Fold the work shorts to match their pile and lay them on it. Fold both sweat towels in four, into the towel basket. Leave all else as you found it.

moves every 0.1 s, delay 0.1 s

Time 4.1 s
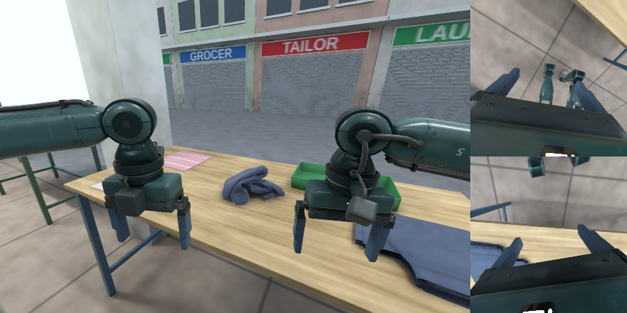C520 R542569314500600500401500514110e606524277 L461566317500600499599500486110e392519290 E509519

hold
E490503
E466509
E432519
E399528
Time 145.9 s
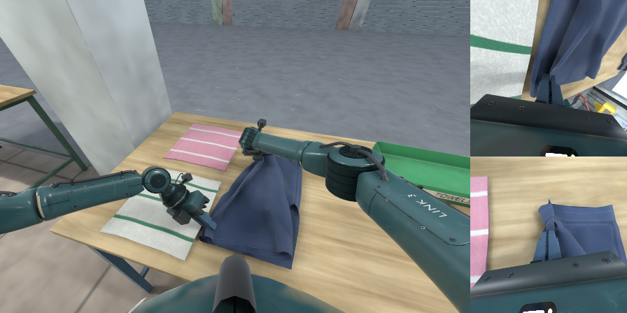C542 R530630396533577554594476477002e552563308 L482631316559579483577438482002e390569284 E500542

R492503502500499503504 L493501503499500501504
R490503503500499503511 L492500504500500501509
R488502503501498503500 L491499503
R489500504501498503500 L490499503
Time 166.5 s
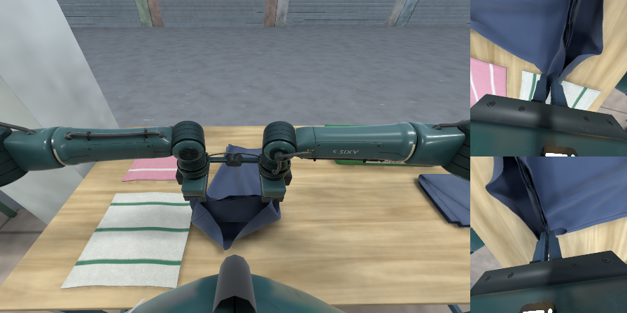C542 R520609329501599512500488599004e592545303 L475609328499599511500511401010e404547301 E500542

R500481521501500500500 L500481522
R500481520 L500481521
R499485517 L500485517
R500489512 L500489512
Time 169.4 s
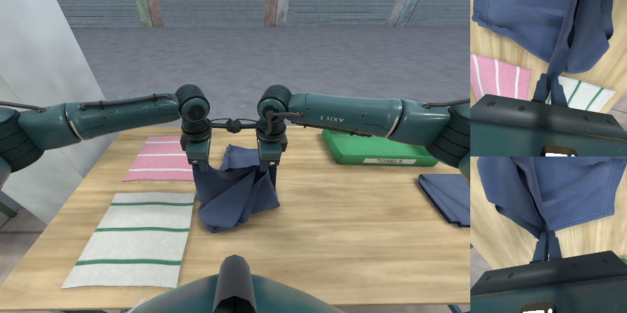C542 R520600348501599512500488599004e586541306 L475601348500599512501512401010e410543305 E500542

R500516523501500501500 L500516522
R500517522 L500518522501500500500
R500518522501500500500 L501519522e513506504
R500518522 L501518521
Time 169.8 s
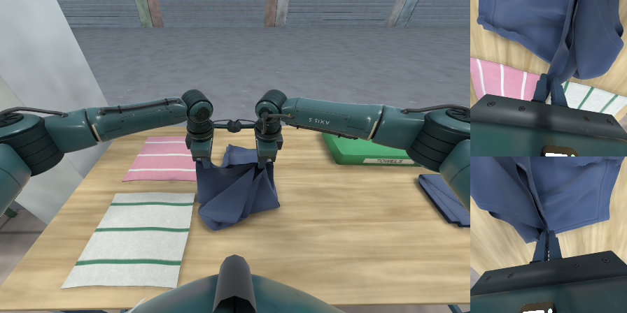C542 R520607358500599512500488599004e582544307 L475608357500599513500513401010e415546306 E500542

R500518522 L500518521501500500500
R500518522501500500500 L500519521
R499517522 L501518522
R500518522 L501518522501500500500
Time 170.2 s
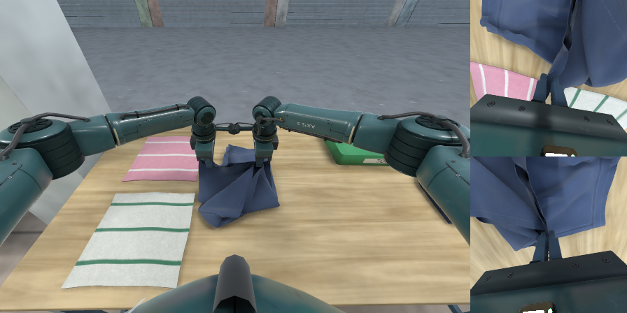C542 R521616367500599513500487599004e575549309 L476616366500599513500513401010e421550308 E500542

R500517522 L501517521
R500517522501500500500 L501518521
R499517523 L501518521
R500517522502500500500 L501517521501500500500
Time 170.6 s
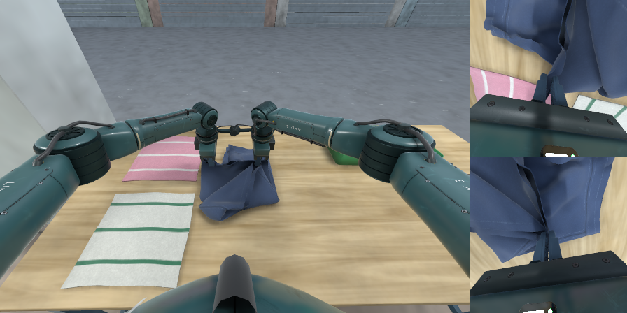C542 R521623376500599513500487599004e566553310 L476623376500599513500513401010e431554309 E500542

R500514518 L501514517
R500510513 L500510512
R500505507 L500506506
hold
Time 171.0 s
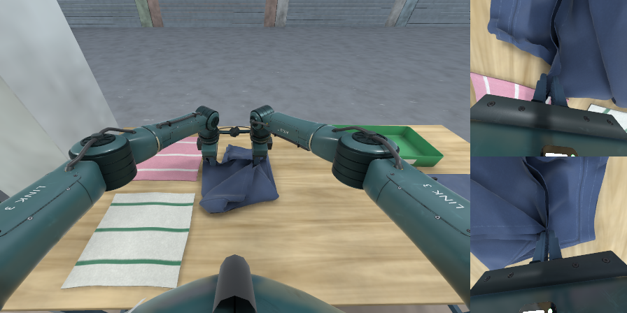C542 R520629383500599514499486599004e554557310 L476629382500599514500514401010e442558309 E500542

hold
hold
hold
R500502502 L499501502501500500504
R500503504501501500504 L499503504501500500510
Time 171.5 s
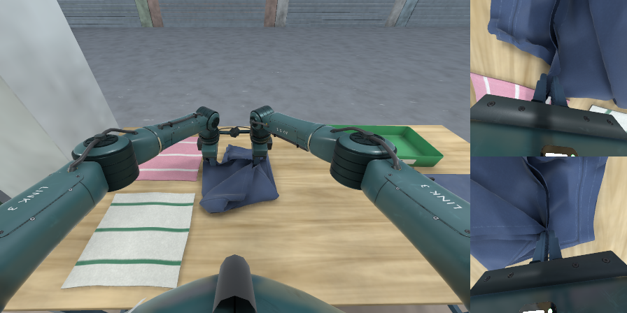C542 R521629383500599514500486599004e554557310 L476629382500599514500514401010e443558309 E500542

R499504506502500500500 L499505506502500500504
R499504508503500500513 L501505508503500500506
R500502510505500500500 L501503509504500500500
R499499511506500500500 L500500511505500500500
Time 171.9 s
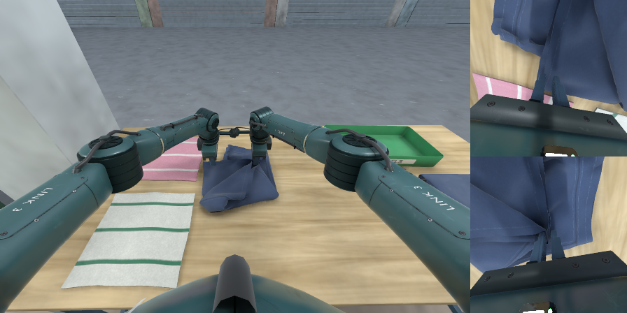C542 R521630385500599516500484599015e550558310 L476631384500599517500517401019e445559309 E500542

R500497511506500500500 L500499512507500500500
R499497511507500501500 L501498512507500500500
R500497512508500501500 L500498512507500500500
R501497512507500500500 L500497513507500500500
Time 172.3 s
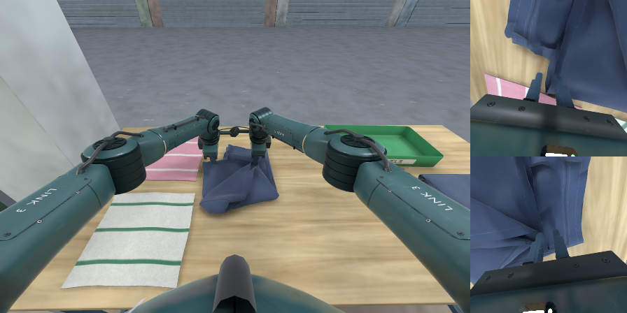C542 R520630389500597525500475597020e551558310 L476631389500597525500525403026e446559309 E500542

R500497510506500500500 L500497511506500500500
R499498507504500500500 L500498507505500500500
R500500504502500500500 L500499504
R500500501
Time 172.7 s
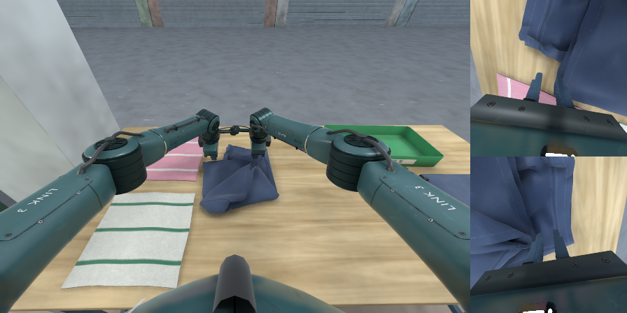C542 R520628394500594534500466594020e552558310 L476630393500594534500534406026e446559309 E500542

hold
hold
R502492498500500500503 L499492498
R504483496499500500508 L499482496499500500503
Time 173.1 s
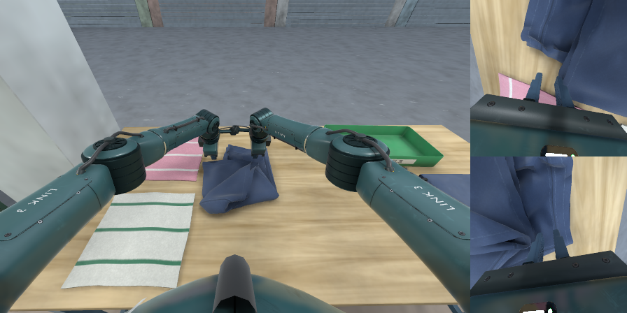C542 R520628394500594534500466594020e551558310 L476630394500594534500534406026e446559309 E500542

R507473493 L497471494498500500500e479480504
R508468490498500500503 L498465491497499500500
R514470485497500500500 L496468486496498500500
R517474480496500500500 L497473481496498499503
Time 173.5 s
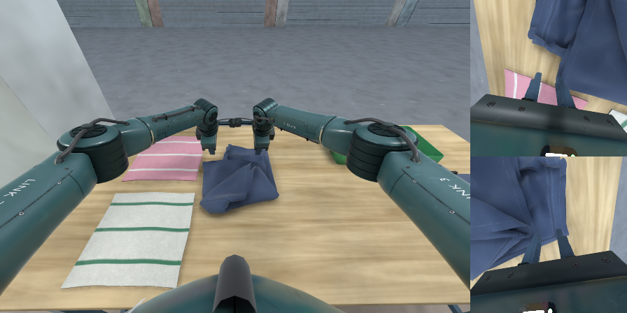C542 R523618391500594533500467594031e561552311 L475619391500595532500532405029e438552310 E500542

R522480475495500500500 L495481476495497499500
R524484471495500500503 L496487473494496499500
R526488469495500500500e541487488 L496491471493495499500
R527490468495500500500 L496493470493495499503e483493498
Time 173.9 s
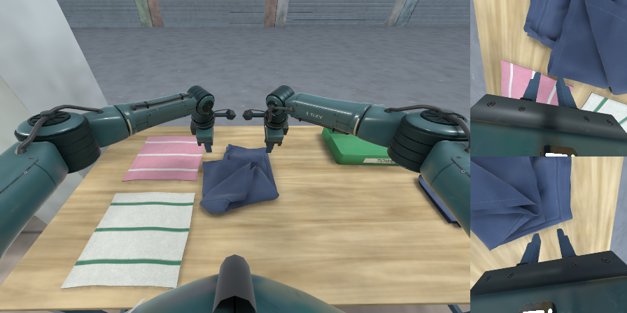C542 R531609382500596528500472596034e578545309 L474610382500597526505526404032e427547310 E500542

R528490468495500500500 L495492470493495499500
R527489468495500500503 L496491470493495499500
R527490468495500500500 L496494470493495499500
R527489468495500500500 L496492470494495500503
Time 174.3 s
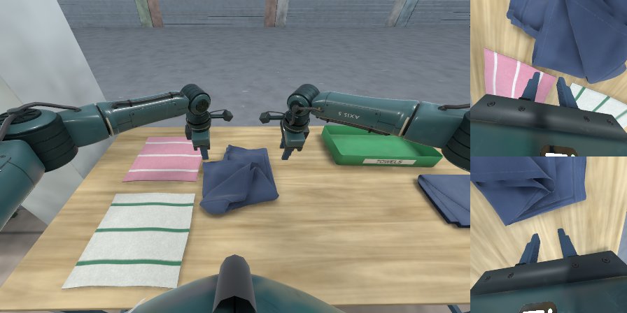C542 R542605368500598522500478598037e593541302 L472607369499599517512517402035e419545308 E500542

R527489468494500500500 L495492470494495500500
R527488468494500500500 L496492470493495499500
R528489468495500499500 L496492470493495499500
R526489469495500500503 L496492471494495499500e487494495
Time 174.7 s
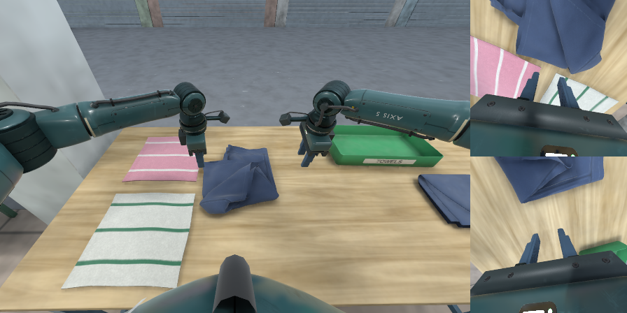C542 R554600355500599515500485599037e606538293 L470603357499600508520508402038e412544306 E500542

R521491475496500500500 L497493476495496499500
R516493482497500500500 L498495482496497499503
R509497491 L499498491497498500500
R503499497 L499500497
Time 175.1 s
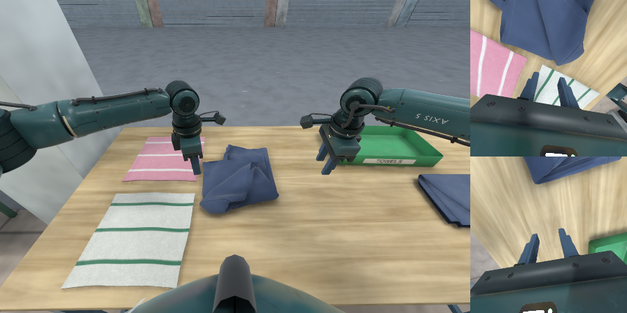C542 R563595344500599510500490599040e615537285 L469600346500600501526501403041e407542304 E500542

hold
hold
hold
hold
L505502498503502500500
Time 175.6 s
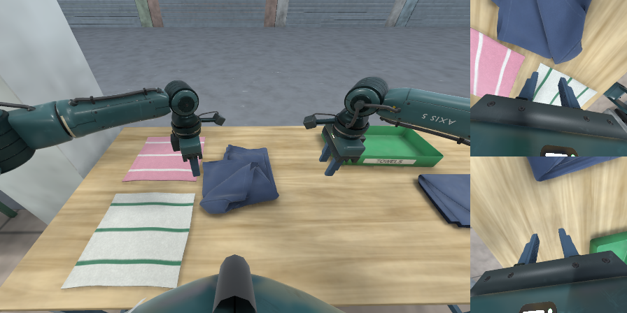C542 R564595343500600509500491600040e615537284 L469600346500600500527500404041e407542303 E500542

L510505495506503500497
L516508491510504501500
L520509489512505501497
L523510487514506501500
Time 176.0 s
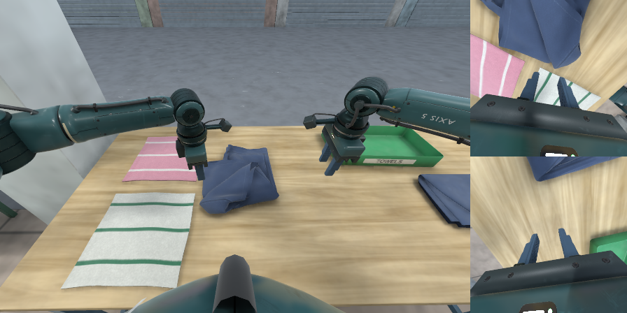C542 R564595343500600509500491600040e615537284 L474603343499599511522511403037e408543304 E500542

L523509487514506501500
L524510487514506502500
L523509487514505502497
L523510487514505501500
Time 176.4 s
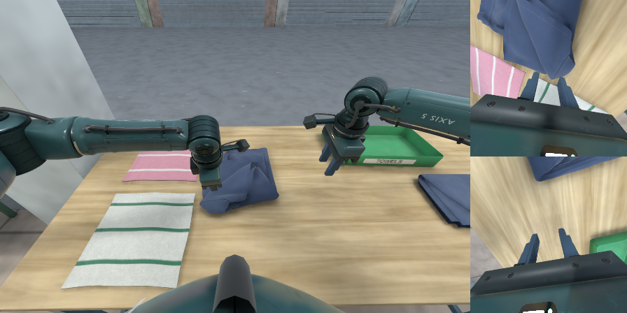C542 R564595343500600509500491600040e615537284 L483607338498595531513531406034e411544305 E500542

L522510487514506501500e517505506
L521511489514506502500e521503507
L519511491514505502500e522507506
L516513494514504502500
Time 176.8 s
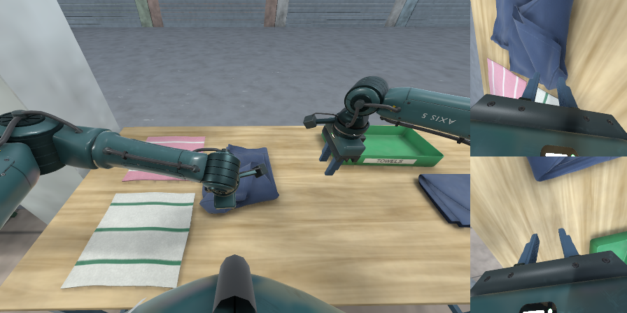C542 R564595343500600509500491600040e615537284 L492610333499587550505550414034e419546308 E500542

L514515496514504502496
L511517498514503502500
L509517499514503502500
L507514499512502502500
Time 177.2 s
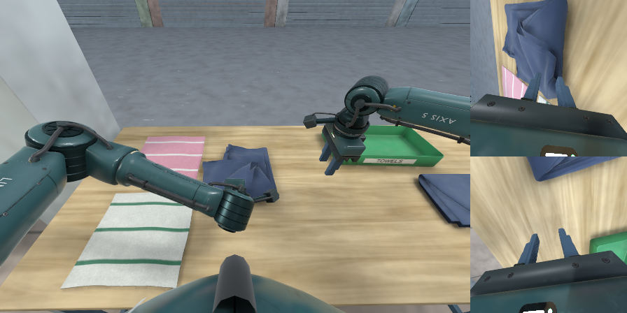C542 R564595343500600509500491600040e615537284 L498617331500574567499567426030e428551309 E500542

L505509500509501501500
L503505500
L501502500501501500500
hold
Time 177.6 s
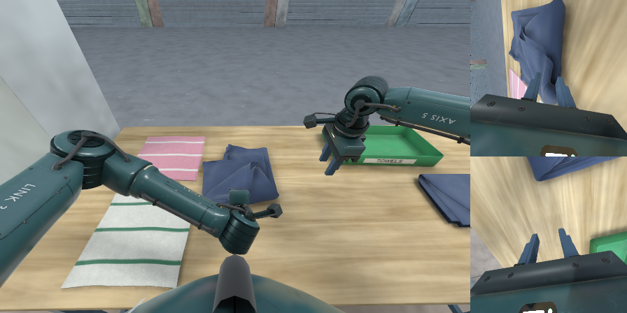C542 R564595343500600509500491600040e615537284 L500620331500567574497574433030e433556309 E500542

hold
L500502502
L501504504
L501507506
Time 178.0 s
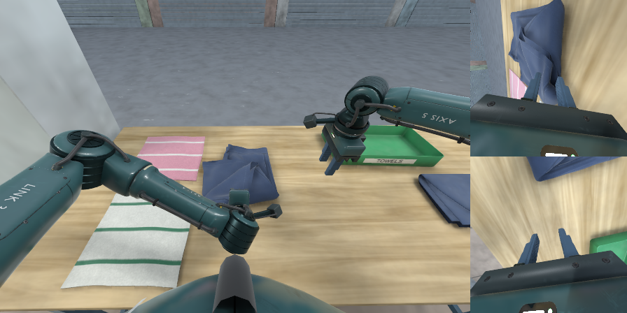C542 R564595343500600509500491600040e615537284 L500621332501567574497574433030e433556309 E500542

L501508508500499500500
L501508509
L500508510
L500507510
